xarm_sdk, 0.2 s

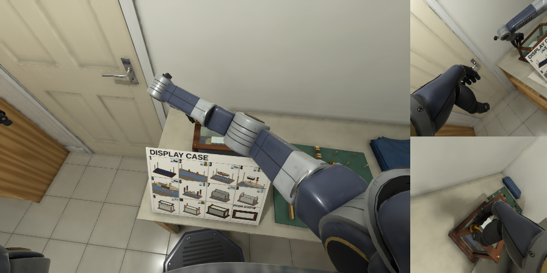R 580 -49 984, 0 0 -100, 11 -99 0, 23, tips 14 28 124, 24 65 125, 5 66 126, -10 42 59, -22 42 53. L 377 412 1259, 18 -11 -98, -85 49 -21, 66, tips 15 -6 125, 21 -87 125, 4 -87 125, -12 -88 122, -27 -89 109. Base. Head -9 56. Camera 103 -8 1577, 54 -8 -83, -15 -99 0
right.set_servo_cartesian([580.2, -48.9, 983.5, 179.8, 0.1, 6.5])
right.set_gripper_position(200)
right.move_thumb(13.9, 27.6, 123.9)
right.move_index(24.3, 64.6, 124.9)
right.move_middle(5.4, 65.9, 125.6)
right.move_ring(-9.9, 41.8, 58.5)
right.move_little(-22.1, 41.6, 52.7)
left.set_servo_cartesian([376.6, 412.3, 1259.4, -167.9, -0.1, -120.0])
left.set_gripper_position(583)
left.move_thumb(15.2, -6.4, 124.8)
left.move_index(21.5, -87.2, 125.4)
left.move_middle(4.1, -87.4, 125.4)
left.move_ring(-12.4, -87.7, 121.6)
left.move_little(-27.1, -88.7, 109.3)
base.move(0.0, 0.0, 0.0)
head.move(-8.5, 56.5)

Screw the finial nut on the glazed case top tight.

right.set_servo_cartesian([581.8, -47.7, 983.7, 179.7, 0.2, 14.0])
right.set_gripper_position(219)
right.move_thumb(14.5, 27.1, 123.9)
right.move_index(24.3, 66.9, 124.9)
right.move_middle(5.9, 66.9, 125.5)
right.move_ring(-9.9, 39.9, 62.9)
right.move_little(-21.5, 39.4, 56.3)
left.set_servo_cartesian([377.2, 412.6, 1259.0, -168.0, -0.1, -120.0])
left.move_index(21.5, -87.0, 125.4)
left.move_middle(4.1, -87.7, 125.3)
left.move_ring(-12.1, -88.1, 121.6)
left.move_little(-27.5, -89.7, 109.0)
